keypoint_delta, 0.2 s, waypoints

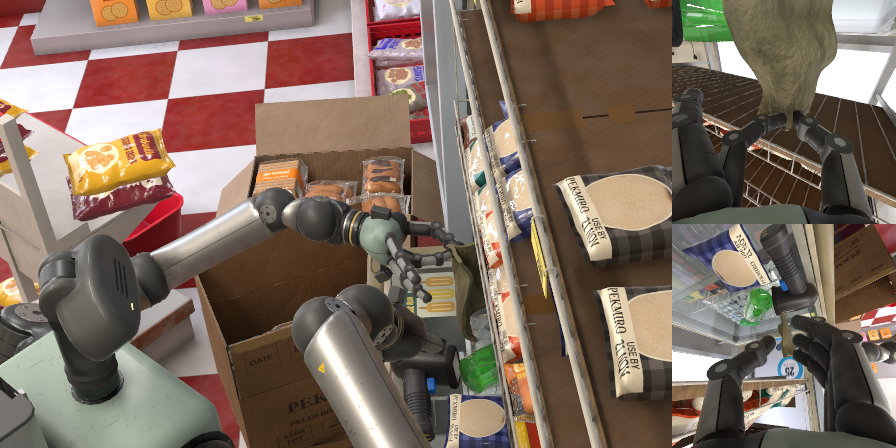R -15 1101 1126, 23 79 57, -93 0 37, 19, tips 0 -19 145, 23 17 147, 0 18 147, -23 17 147. L 54 1151 1379, 89 4 -45, 45 0 89, 2, tips 0 16 147, 23 -90 139, 0 -4 142, -23 -104 128. Camera 2109, -7 61 79, 99 11 0

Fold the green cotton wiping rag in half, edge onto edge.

R500500500505500498496500502t500499500i500500500m500500500r500500500 L491505500499506498503506506t500495498m500504498r500500500
